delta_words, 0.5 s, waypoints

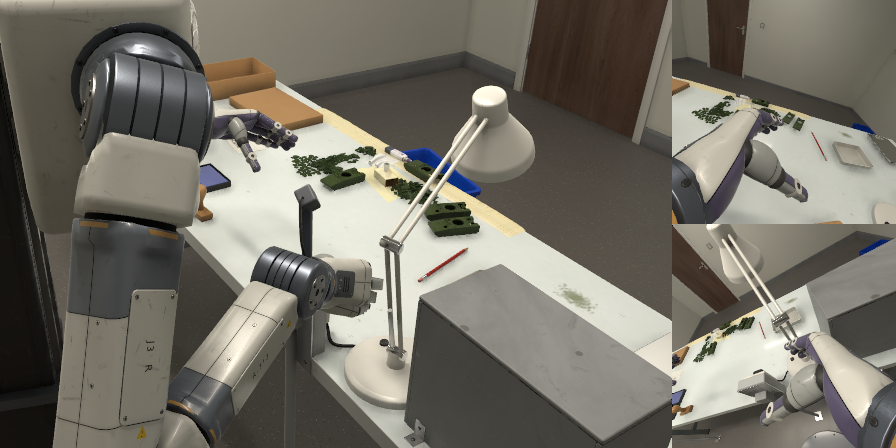R 14 622 920, -28 52 81, 96 20 21, 96, tips 15 -12 123, 21 106 124, 4 106 125, -13 107 122, -28 104 102. L -92 644 1353, 74 56 -38, -53 12 -84, 96, tips 15 12 123, 21 -106 124, 4 -106 125, -13 -107 122, -28 -104 102. Base. Camera 870, 2 51 86, 100 -4 0

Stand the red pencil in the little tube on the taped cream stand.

R away 1 L right 0 B474582326
